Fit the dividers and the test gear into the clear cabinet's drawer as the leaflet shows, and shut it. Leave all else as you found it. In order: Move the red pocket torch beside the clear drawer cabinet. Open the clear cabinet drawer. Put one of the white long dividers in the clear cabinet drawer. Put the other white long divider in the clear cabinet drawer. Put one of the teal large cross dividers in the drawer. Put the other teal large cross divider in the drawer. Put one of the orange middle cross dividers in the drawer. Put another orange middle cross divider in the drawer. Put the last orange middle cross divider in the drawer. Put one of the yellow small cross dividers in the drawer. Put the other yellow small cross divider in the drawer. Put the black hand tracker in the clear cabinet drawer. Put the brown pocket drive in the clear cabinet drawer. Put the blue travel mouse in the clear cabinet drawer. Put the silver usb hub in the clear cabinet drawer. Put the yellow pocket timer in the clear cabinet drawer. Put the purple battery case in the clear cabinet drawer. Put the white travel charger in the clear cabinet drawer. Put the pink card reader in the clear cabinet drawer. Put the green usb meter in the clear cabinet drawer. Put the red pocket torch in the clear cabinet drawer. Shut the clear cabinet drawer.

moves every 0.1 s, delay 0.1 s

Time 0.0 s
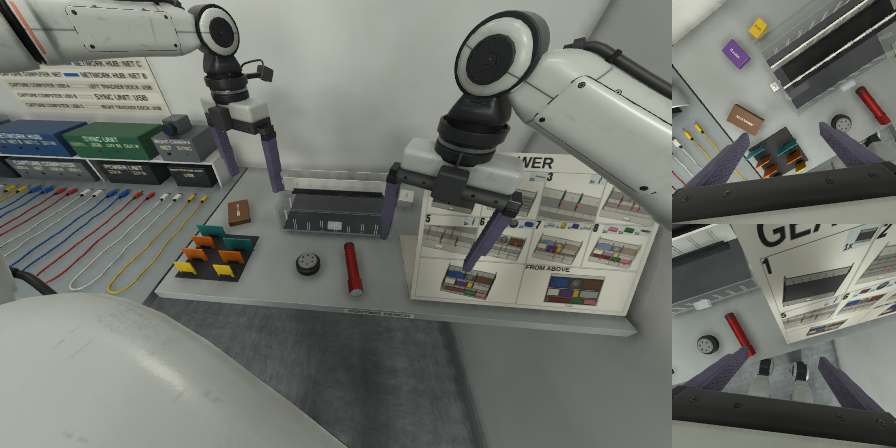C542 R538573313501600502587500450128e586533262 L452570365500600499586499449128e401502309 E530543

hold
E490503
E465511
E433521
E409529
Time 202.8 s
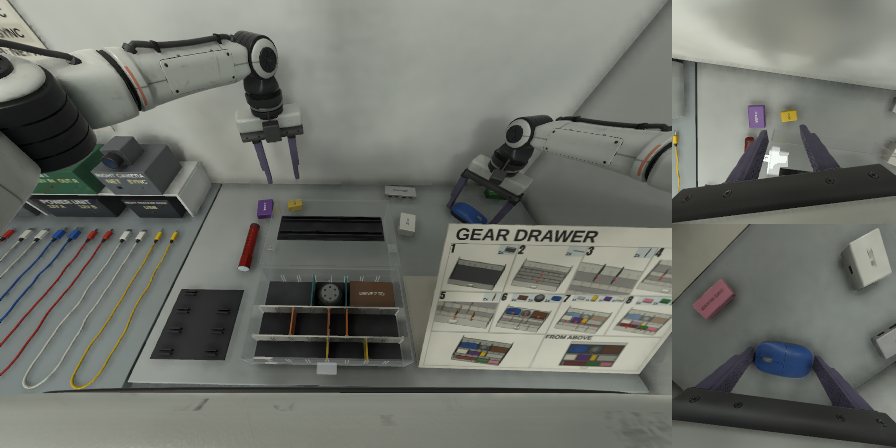C552 R598628357499600499436500576109e608536286 L464597366501600500597499526058e425525302 E500552

hold
R500500500500500500493
hold
R500500500500500500493
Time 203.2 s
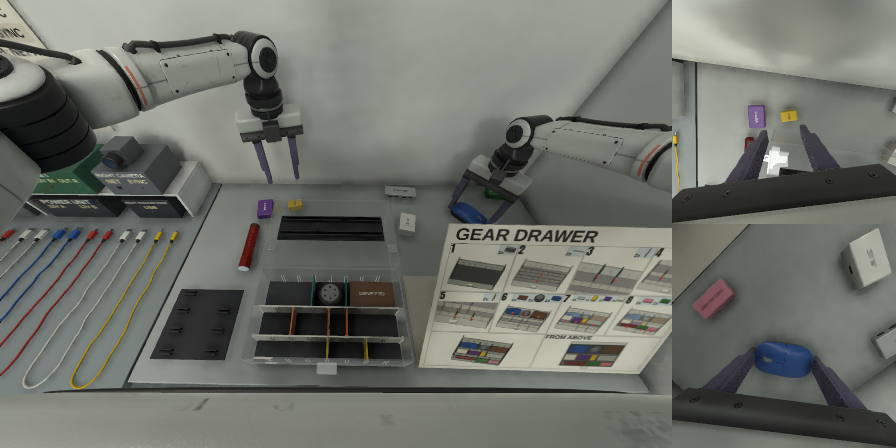C552 R598628357499600499435500576098e608536286 L464597366501600500597499526058e425525302 E500552

hold
R500500500500500500493
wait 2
R500489500
R500478500
R499473499
R497473498e504484495
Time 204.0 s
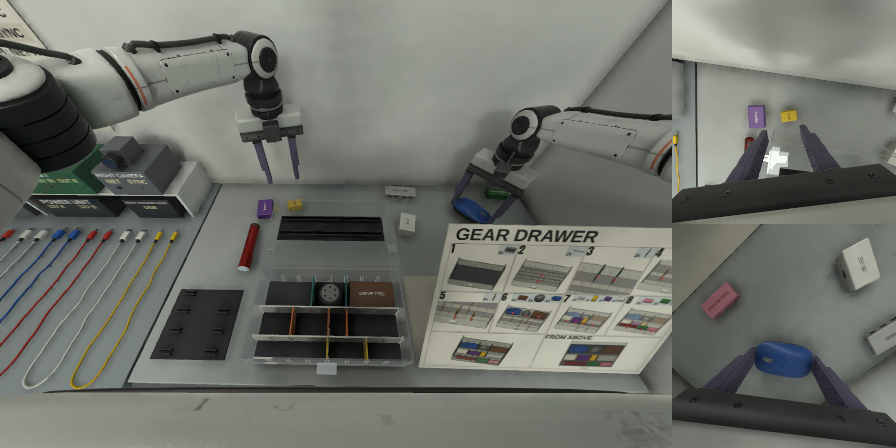C552 R598622357499600499435500576098e609534286 L464597366501600500597499526058e425525302 E500552

R494475498
R490477497500501500500
R483481495500507500500
R477484494500514500500
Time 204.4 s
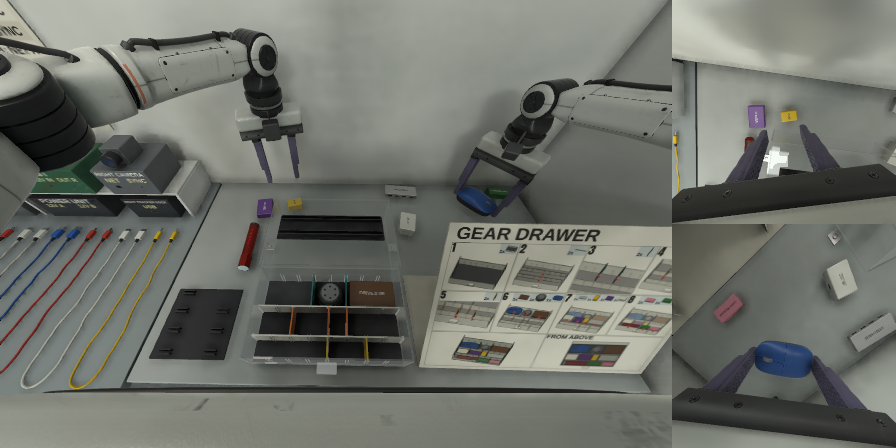C552 R594611356499600499437500578098e611527284 L464596366501600500597499526058e425524302 E500552

R472488493499517500500
R469490492499517500500e494489503
R468491492500517500500
R468490492500517501500
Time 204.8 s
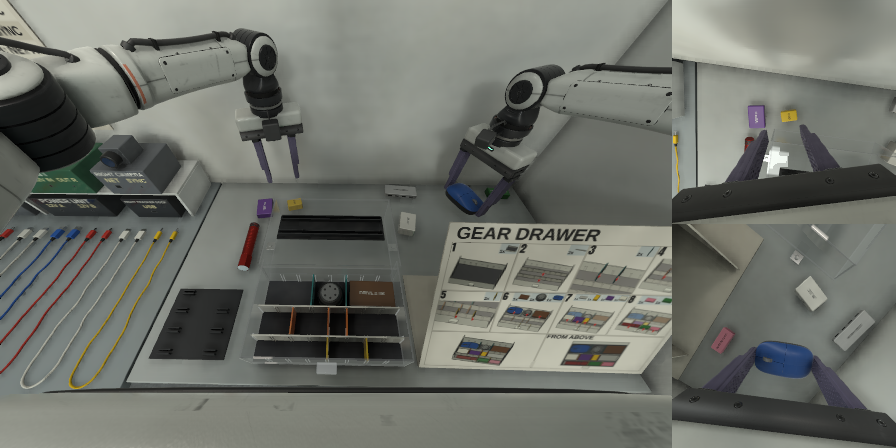C552 R581605353499600500459500591098e610522284 L464596366501600500597499526058e425524302 E500552

R468490492500517501500
R468490491500517500500e491490505
R468490491499517500500
R468490491499517501500
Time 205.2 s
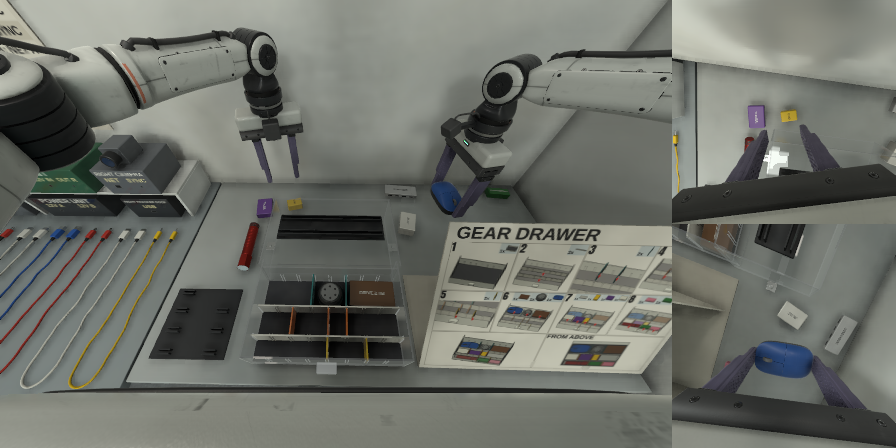C552 R567601349499600500484499599098e607518285 L464596366501600500597499526058e425524302 E500552

R468491491500517501500
R467492489500517500500e487489505
R466494486499516501500
R466496484499516501500
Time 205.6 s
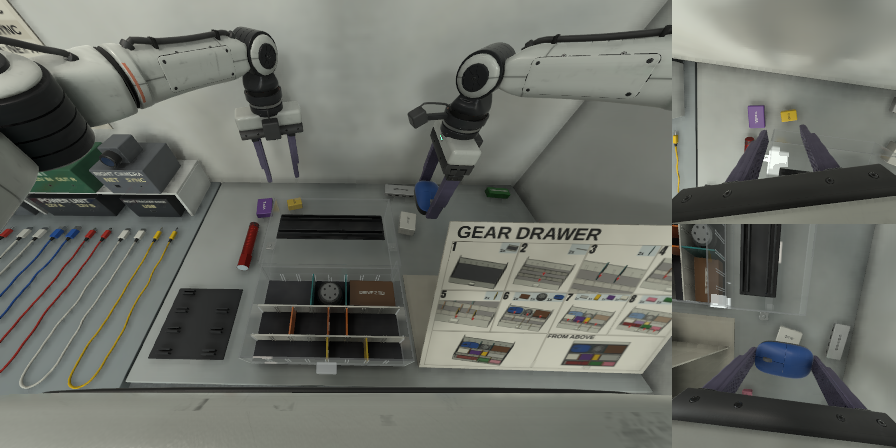C552 R553597344498600500510500599098e602514288 L464596366501600500597499526058e425524302 E500552

R465497482499517502500
R464498480499517502500e487491505
R465499480499517502500
R465499480499517501500
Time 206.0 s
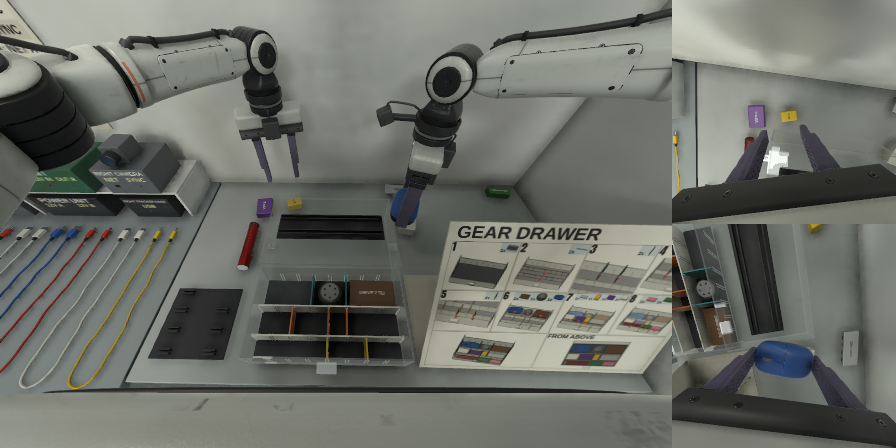C552 R537596336496600500535501594098e596511290 L464596366501600500597499526058e425524302 E500552

R464499480499517502500
R464499480499516502500e482492506
R464499480499516502500
R465499480499517502500
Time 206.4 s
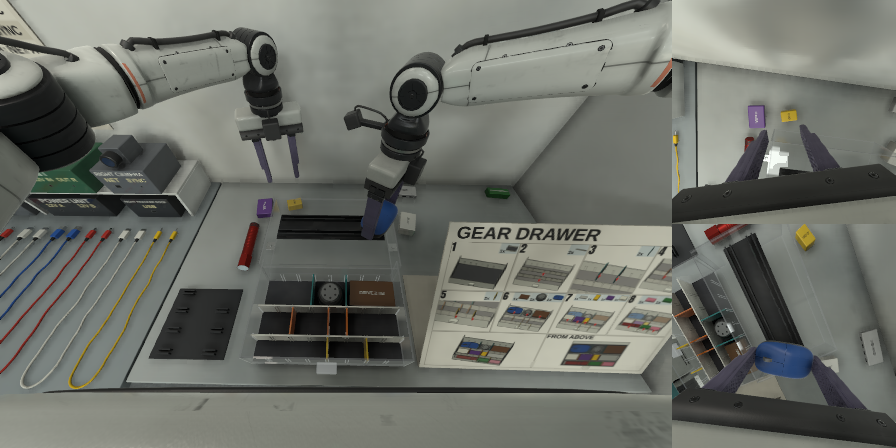C552 R522596328494600500558503581098e589508293 L464596366501600500597499526058e425524302 E500552

R465499480498517502500
R465499480498517502500e476491504
R464499480499517502500
R464499480499516501500
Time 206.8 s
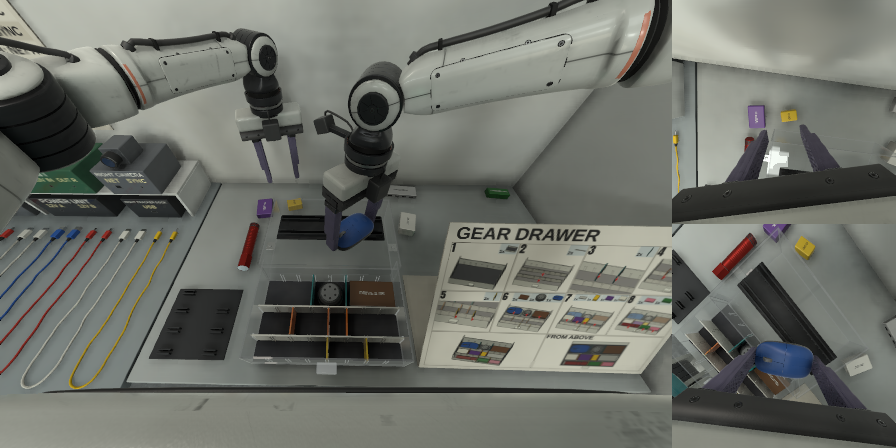C552 R506596319492600500577506563098e579505295 L464597366501600500597499526058e425524302 E500552

R464499480499516501500
R464499480499517502500
R467500480499517502500e473491498
R470501482499517502500
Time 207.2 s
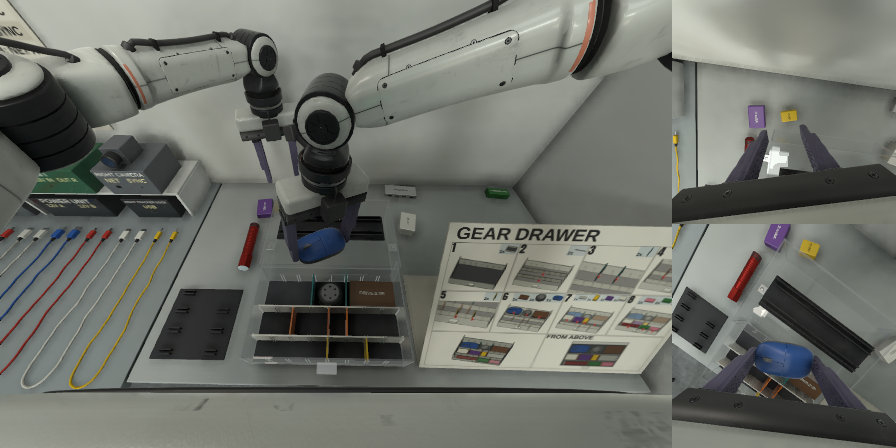C552 R490596309490600501591509542098e566502296 L464597366501600500597499526058e425524302 E500552

R475502484499516503500
R479503486498514504500
R484505487498513505500
R486507488498514505500
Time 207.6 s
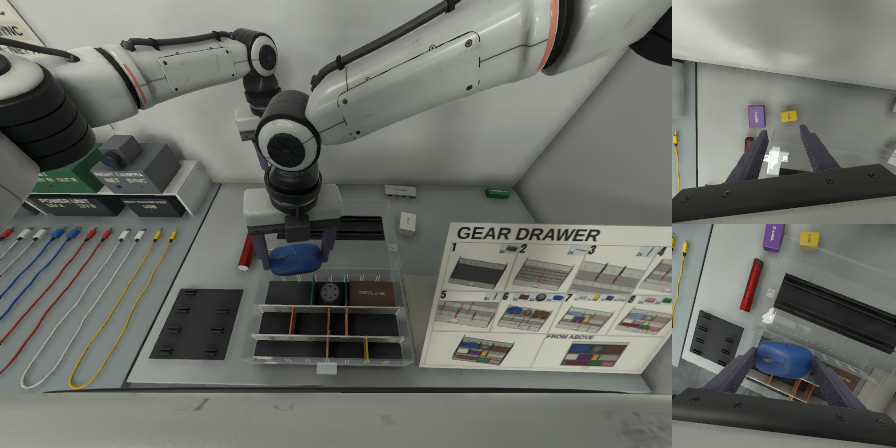C552 R479597303486599501597513519098e557499295 L464596366501600500597499526058e425524302 E500552

R487508490498514504500
R488510491498513504500e491498498
R491514494499508503500
R495516496
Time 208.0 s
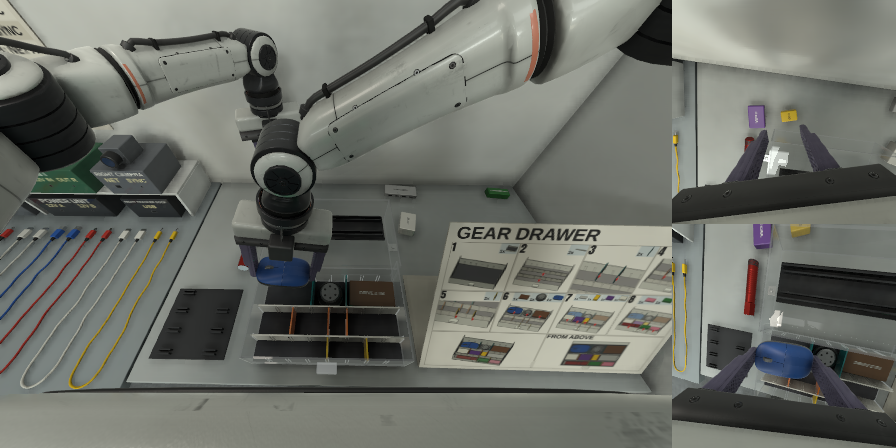C552 R475601299481598502598519500098e553499295 L464596366501600500597499526058e425524302 E500552

R498511498
hold
hold
hold
R500511500
